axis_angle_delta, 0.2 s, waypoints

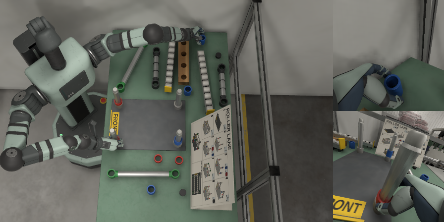R 411 -14 58, -20 44 -87, 90 43 0, 32, tips 13 14 105, 20 58 105, 6 60 105, -9 36 47. L 286 709 34, 43 30 -85, 58 -82 0, 56, tips 13 -5 104, 20 -74 105, 5 -74 105, -9 -34 55. Base. Camera 914 -200 1656, -26 27 -93, 69 72 2

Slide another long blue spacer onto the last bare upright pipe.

right position: 0.0 0.0 -0.1; rotation: 0.44 0.86 -0.27 0.1; gripper: 1.8; thumb: 0.1 1.7 -0.3; index: -0.1 -0.6 -0.1; middle: -0.1 -1.0 -0.3; ring: 0.0 0.0 0.0
left position: 0.2 0.1 -0.3; rotation: 0.94 -0.35 0.02 0.1; gripper: 5.6; thumb: 0.0 0.0 0.0; index: 0.0 0.1 0.0; middle: 0.0 0.0 0.0; ring: 0.0 0.0 0.0
base: 0.0 0.0 0.0
